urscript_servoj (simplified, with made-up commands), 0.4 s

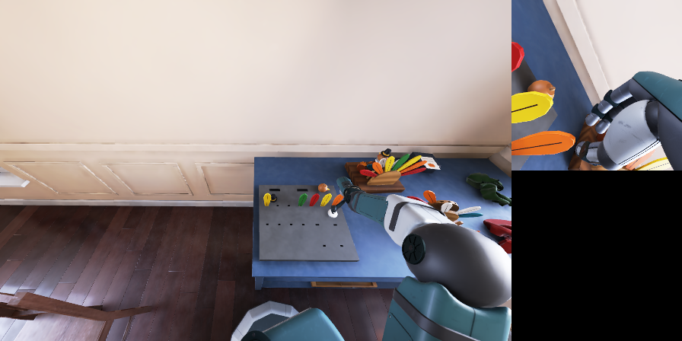R joints -50 46 96 -15 -31, 505 519 176, 46 5 -89, 26 95 19, 23, tips 15 28 124, 21 65 126, 4 66 125. Torso joints 667. Base. Head 70 50. Camera -34 245 855, 22 60 -77, 94 -34 0
servoj([-0.8679, 0.7982, 1.6756, -0.2660, -0.5473])
rq_move(195)
set_thumb([0.015, 0.028, 0.124])
set_index([0.021, 0.065, 0.126])
set_middle([0.004, 0.066, 0.125])
set_torso([0.667])
set_base([0.000, 0.000, 0.0000])
set_head([1.2215, 0.8737])

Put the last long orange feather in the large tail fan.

servoj([-0.8643, 0.9511, 1.6158, -0.3525, -0.5336])
set_index([0.021, 0.066, 0.126])
set_base([0.000, 0.000, -0.0003])
